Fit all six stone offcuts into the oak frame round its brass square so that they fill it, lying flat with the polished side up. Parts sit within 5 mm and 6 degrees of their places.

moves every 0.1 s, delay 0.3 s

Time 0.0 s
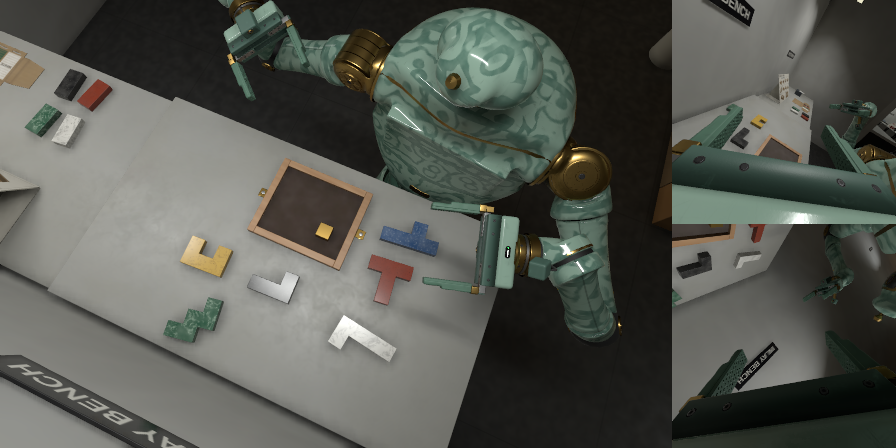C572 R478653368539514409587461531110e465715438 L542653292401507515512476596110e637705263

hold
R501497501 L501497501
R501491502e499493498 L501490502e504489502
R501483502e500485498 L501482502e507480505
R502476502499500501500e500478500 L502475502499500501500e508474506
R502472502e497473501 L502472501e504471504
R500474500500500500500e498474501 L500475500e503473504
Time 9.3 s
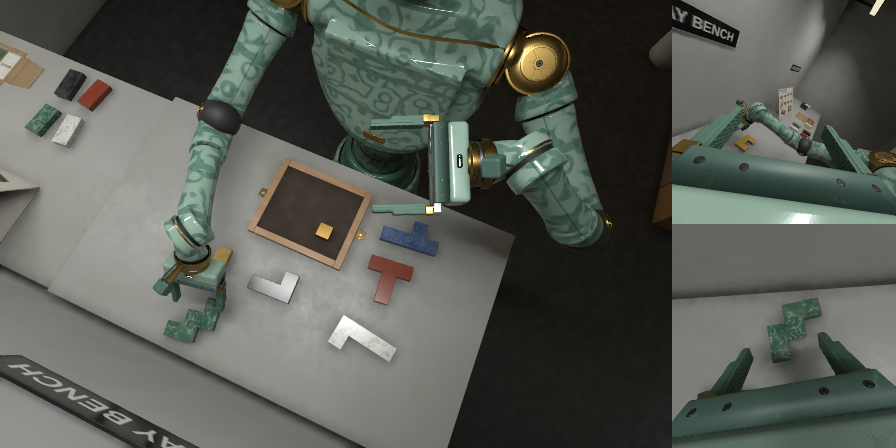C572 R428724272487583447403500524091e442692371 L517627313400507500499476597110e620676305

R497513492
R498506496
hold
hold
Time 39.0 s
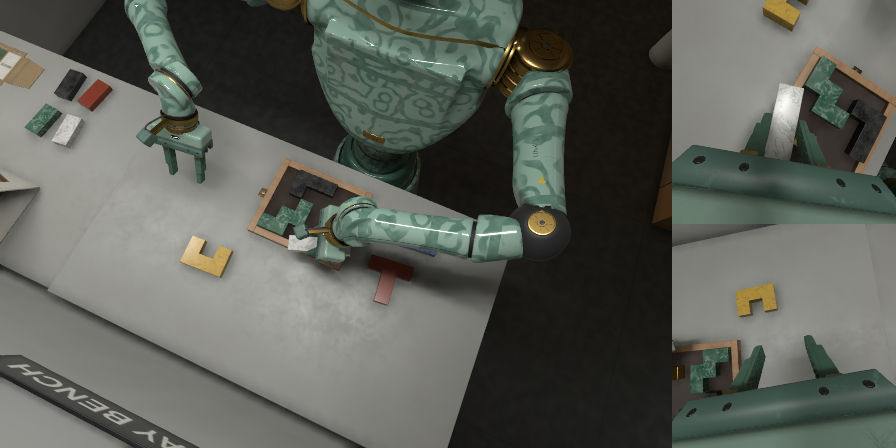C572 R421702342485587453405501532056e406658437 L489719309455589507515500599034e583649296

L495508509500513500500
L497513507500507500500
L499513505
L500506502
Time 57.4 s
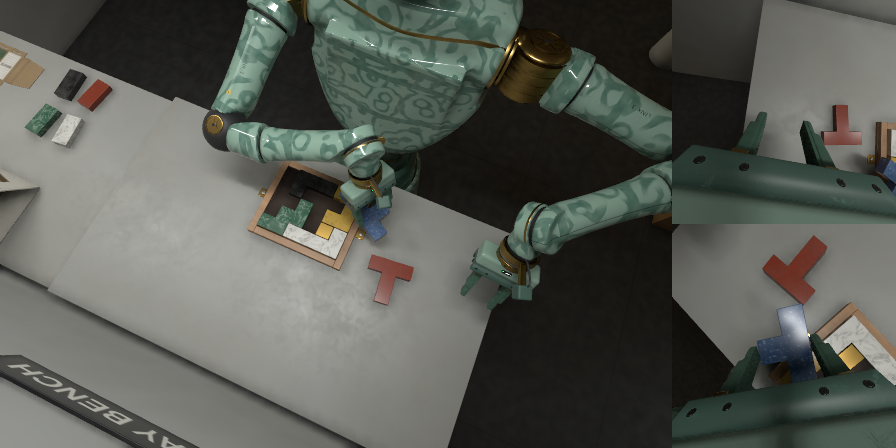C572 R524717326519593469415500448071e444680362 L576702275476587456412500548047e656647326

R464499511501520500500
R464499511500519500500
R464499511500519501500
R463499510500520501500
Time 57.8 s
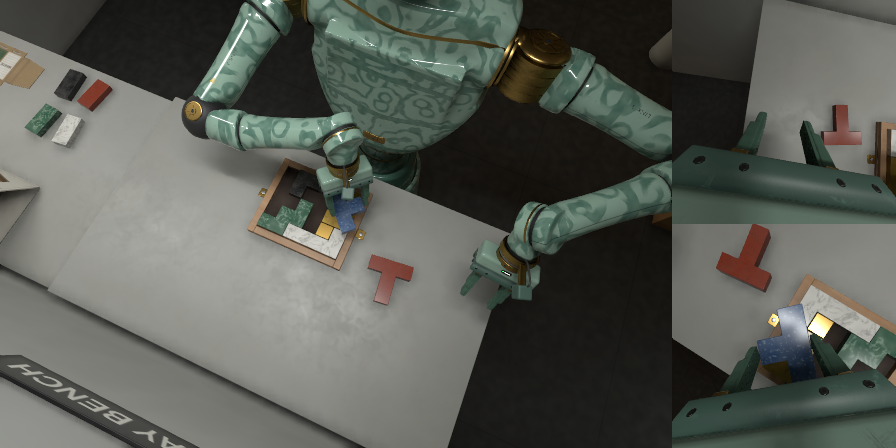C572 R509717330510593465403501474071e433677368 L576702275476587456412500548047e656647326

R464499510500520500500e481494521
R464500511500520500500
R464502511501520500500
R465504510501519501500
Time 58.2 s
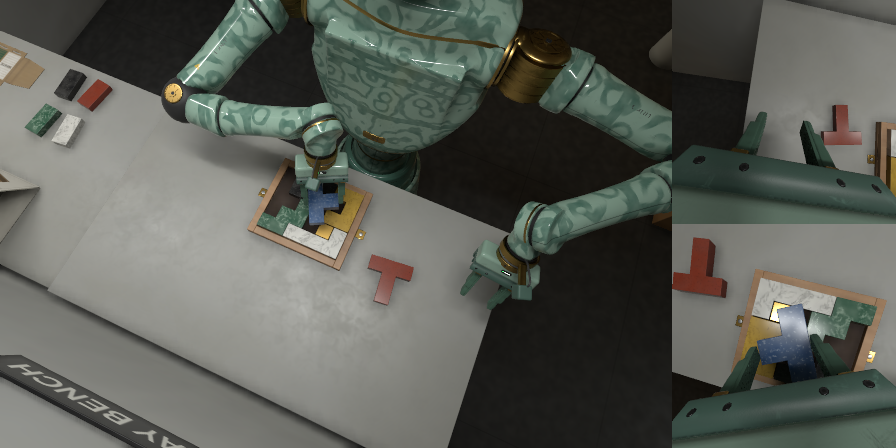C572 R494717334500593464400501502071e424674377 L576702275476587456412500548047e656647326

R469507509500517501500
R474510508500515500500
R483514507500510500500
R490515504
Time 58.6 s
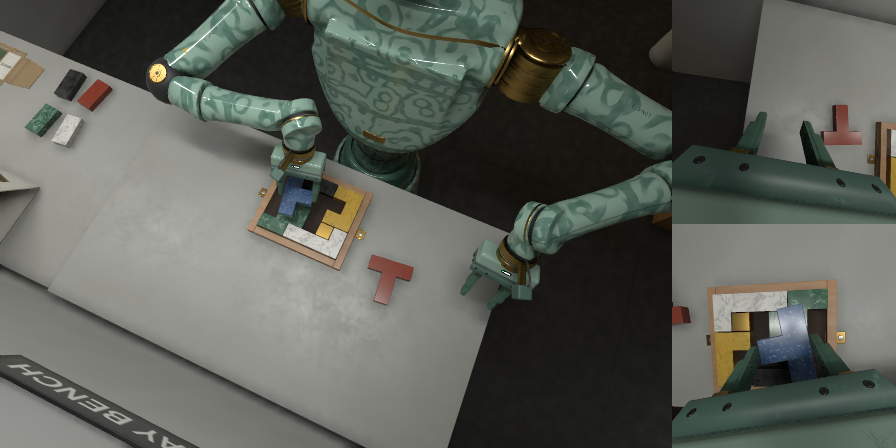C572 R479719338490593466405501530071e417672386 L576702275476587456412500548047e656646326

R497510502
hold
hold
hold
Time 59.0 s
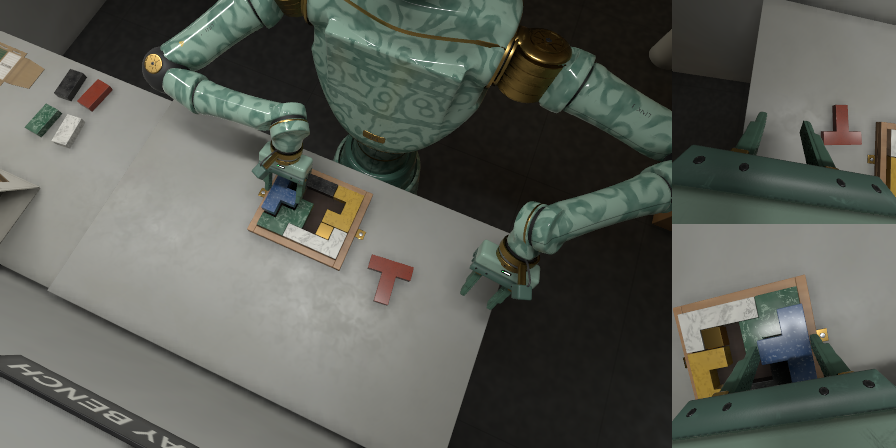C572 R472725340486593467409501541071e416675391 L576702275476587456412500548047e656647326

R500499500
R501500500
R501501500
R501502500
hold
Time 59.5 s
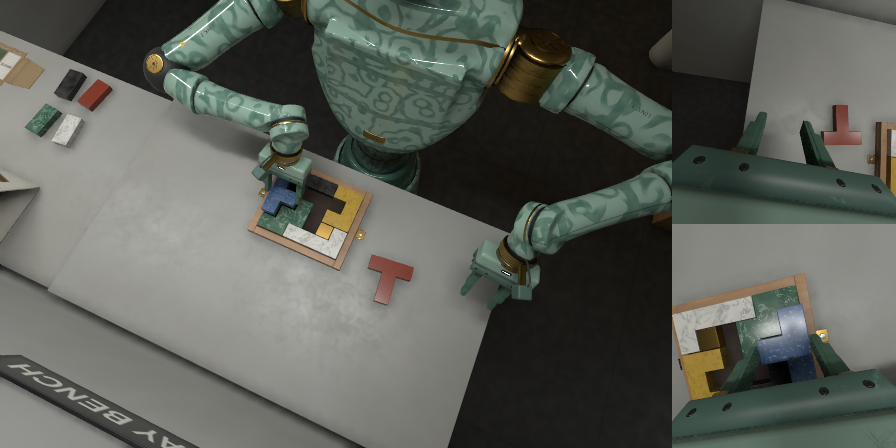C572 R472725340486593467409501541071e416675391 L576702275476587456412500548047e656646326

hold
hold
R500499501
R500500501500500501500
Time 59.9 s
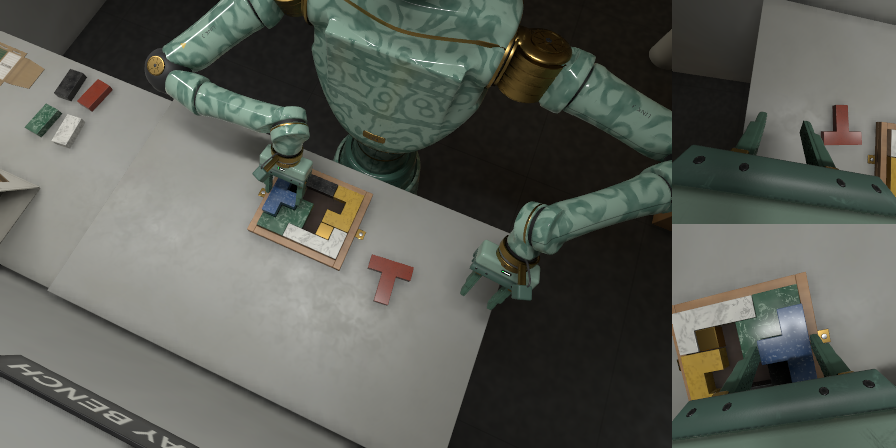C572 R473726340486593467409501541071e416675391 L576702275476587456412500548047e656646326

R500502501
R500503501
R500505501
R500506501
R501506501
R501505500
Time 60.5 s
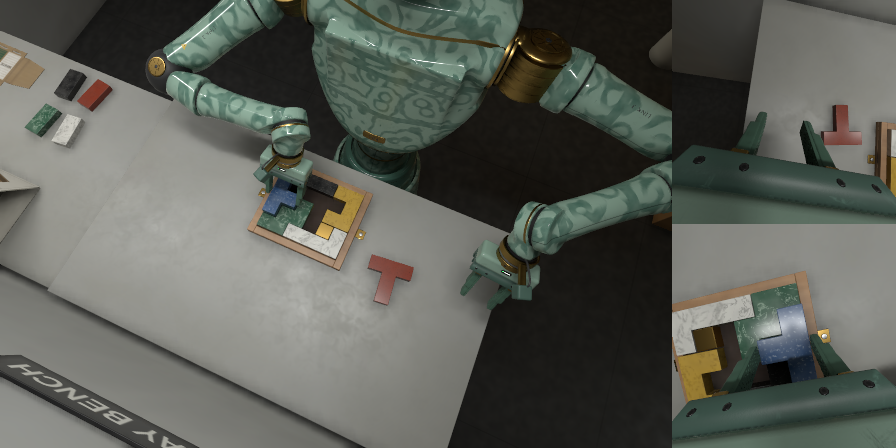C572 R473728340485593467409500541071e416677391 L576702275476587456412500548047e656646326

R500504501
R500503501
hold
hold
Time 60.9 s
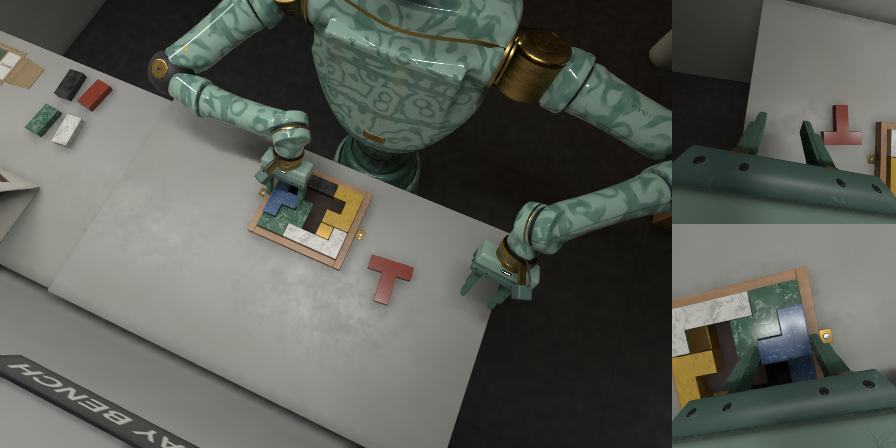C572 R473731340485593467409500541071e417678392 L576702275476587456412500548047e656646326

hold
R500502501501500500513
hold
hold
hold
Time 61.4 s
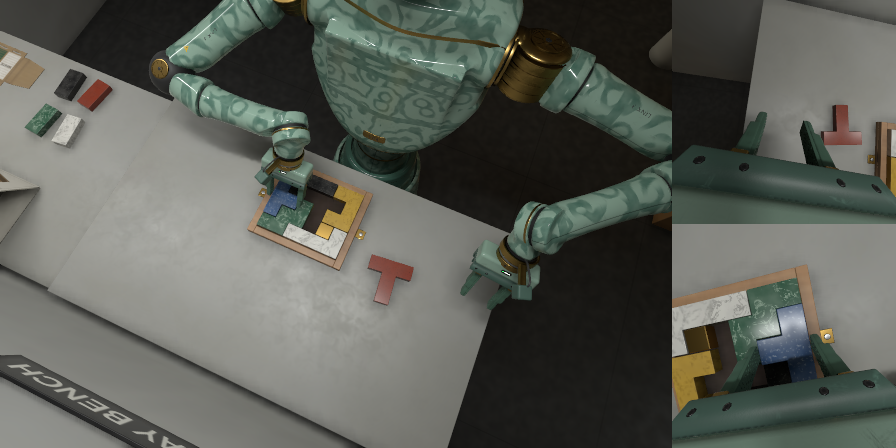C572 R473731340486593467409501541071e417678392 L576702275476587456412500548047e656646326

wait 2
R501489499500500501500
R504476496
R516471486499499501500
R529475476498499501500
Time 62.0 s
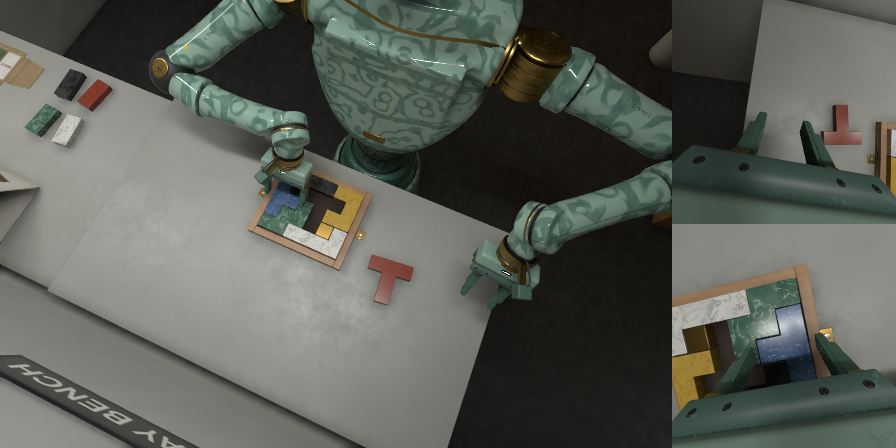C572 R473731340486594467409501541084e417678392 L576702275476587456412500548047e656647326

R538483469498498502500
R541491467
R542496467498498501500
R543498467497498500500e540505465
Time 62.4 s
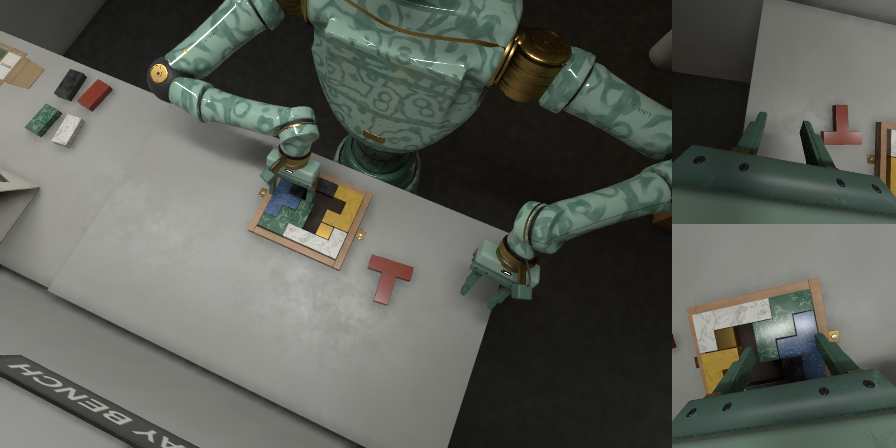C572 R481720333486593465408501540084e424673376 L576702275476587456412500548047e656646326

R543499466497498500500e542506469
R543500466498498500500e543505473
R543499466497498500500e544504477
R543499467497498500500e545504480
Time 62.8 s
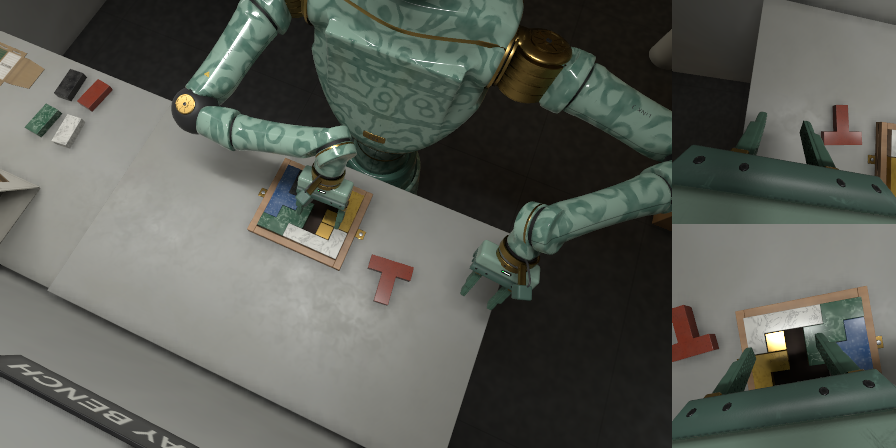C572 R499719319485592463407500537084e441673360 L576702275476587456412500548047e656647326

R543500467497498501500
R542502466497497500500
R540504468497497500500
R536508472497498500500
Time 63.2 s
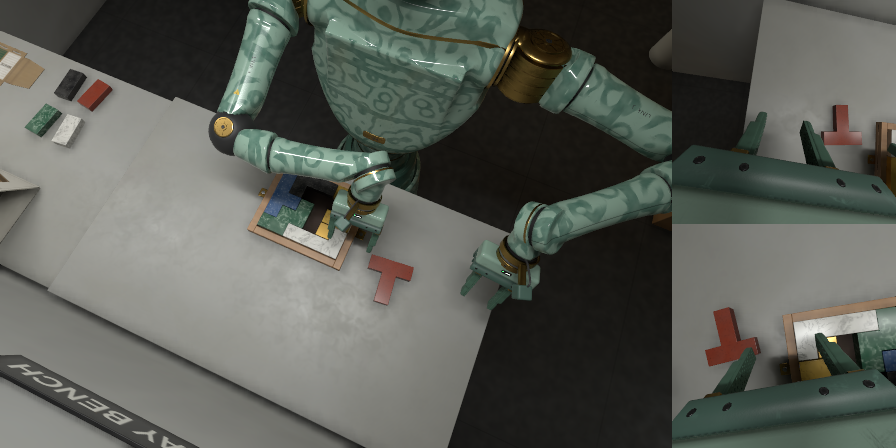C572 R517719305485591460406500535084e461674351 L576702275476587456412500548047e656647326

R526513480
R515517488498499499500
R505512495
R501505499
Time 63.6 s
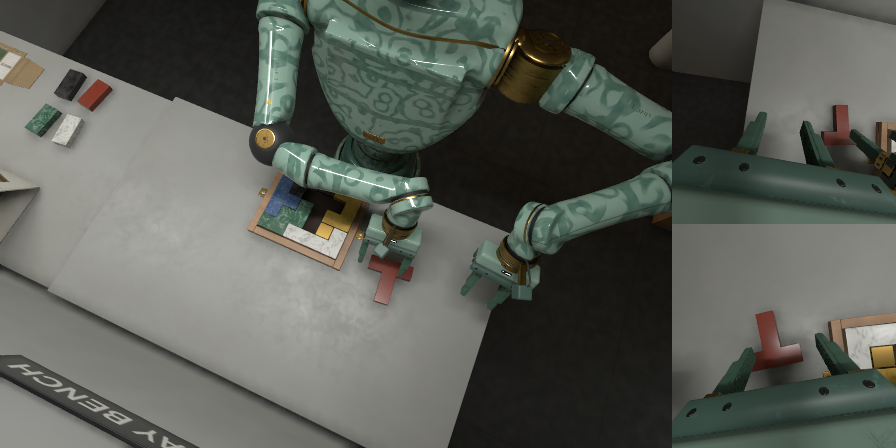C572 R534721293485589458406500533084e479675348 L576702275476587456412500548047e656647326

hold
hold
hold
hold
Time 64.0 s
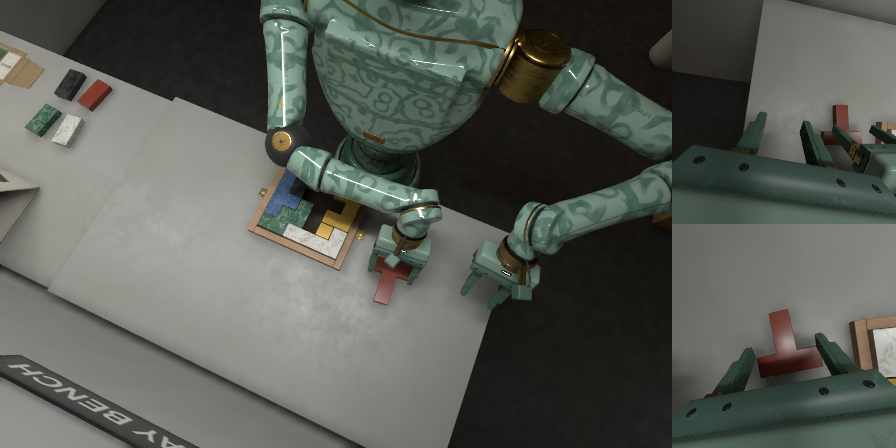C572 R536725291486589457405501532084e480677349 L576702275476587456412500548047e656647326

R499500500
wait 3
R499511497500499500471
R498522493
R498524493
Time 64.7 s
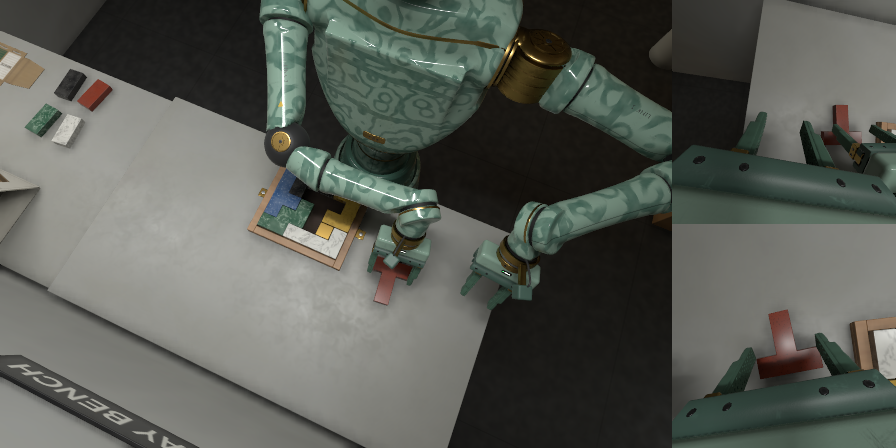C572 R536726290486589456405501532084e480677349 L576702275476587456412500548047e656647326

R499517495
R500509498
hold
hold
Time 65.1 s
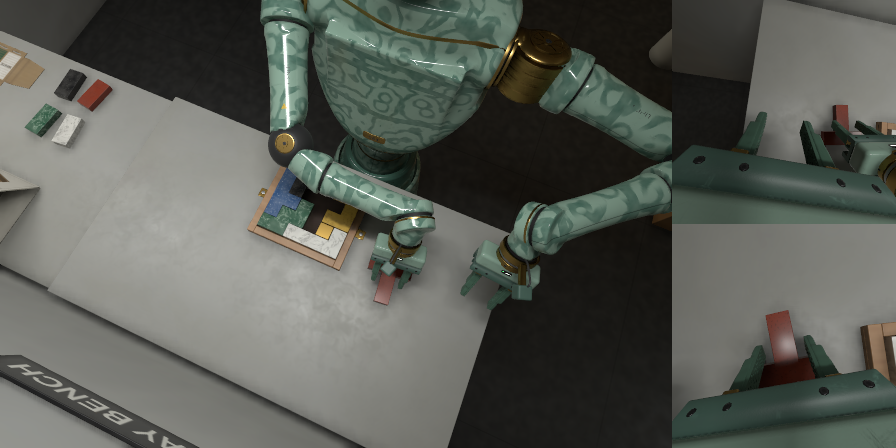C572 R535734288486589457405501531055e482680350 L576702275476587456412500548047e656647326

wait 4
R501499500
hold
hold
hold
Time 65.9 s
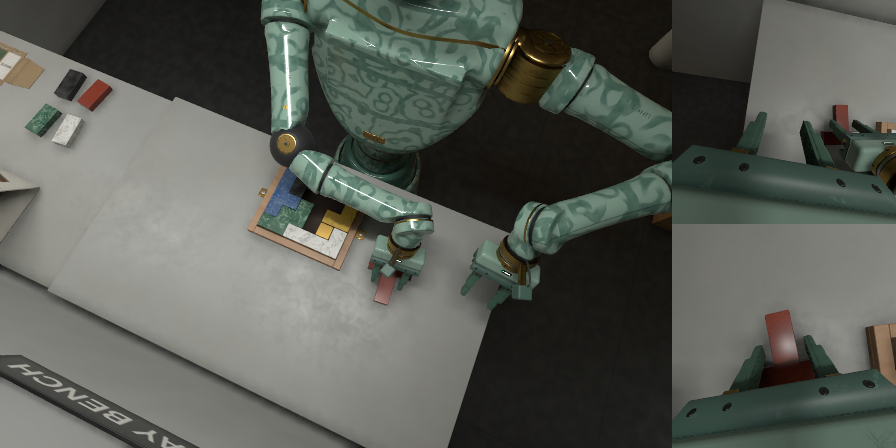C572 R535735287486589456405501531055e482681350 L576702275476587456412500548047e656647326

R500499501500500500460
R500499501500500500460
R500500500500500500460
R500500500500500500490
R499494500500500500490
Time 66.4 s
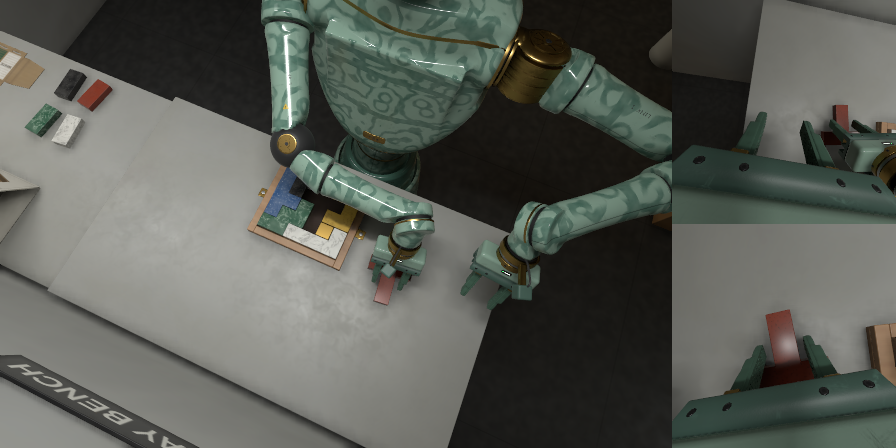C572 R536735287486589456405501531034e482680350 L576702275476587456412500548047e656647326

R499482501500500500490
R495470505500501500500
R488462513500502500500
R478464522500502500500e469487498
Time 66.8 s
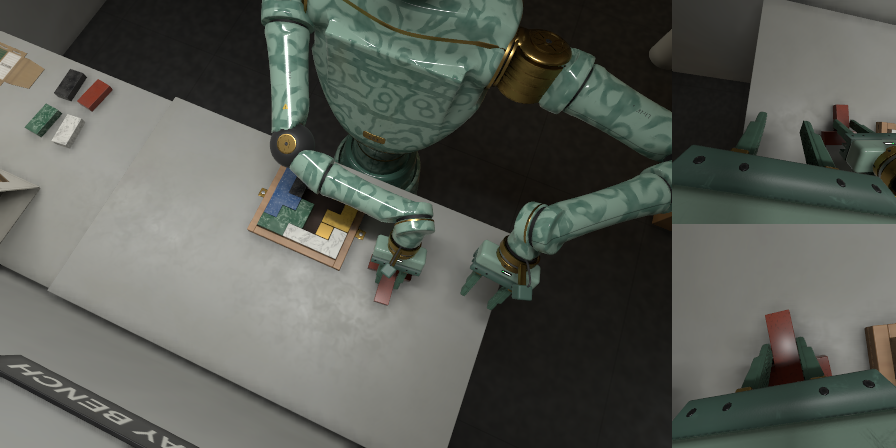C572 R535732287486589456405501531034e482679350 L576702275476587456412500548047e656647326

R469474531500503500500e460489502
R464486536500503501500
R462494539500503501500
R462498539501503501500
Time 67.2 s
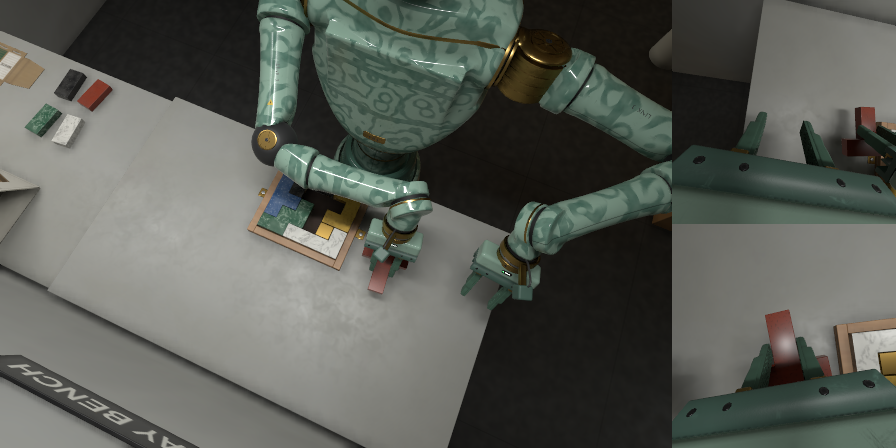C572 R527719296486589456406502534034e469675349 L576702275476587456412500548047e656647326

R461499539501503500500
R461500540501503500500
R462502540500504500500
R464506537
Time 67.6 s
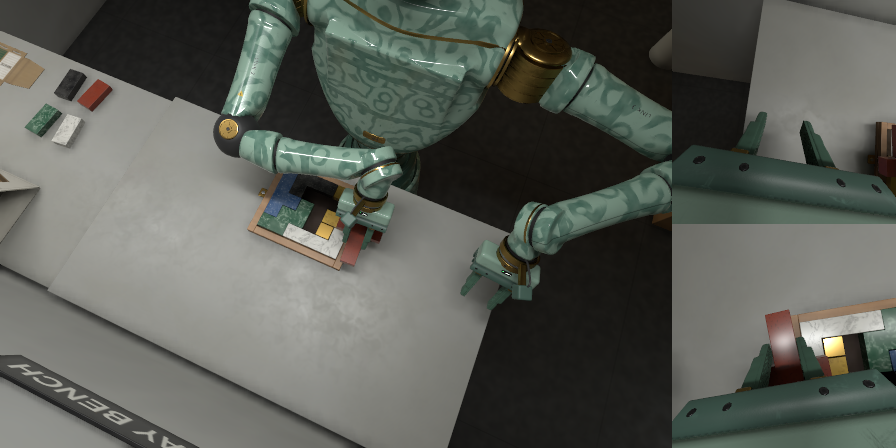C572 R512717312484589457407501537034e451674355 L576702275476587456412500548047e656647326

R469510533501503501500e471506524
R477514525
R487516514
R495513506
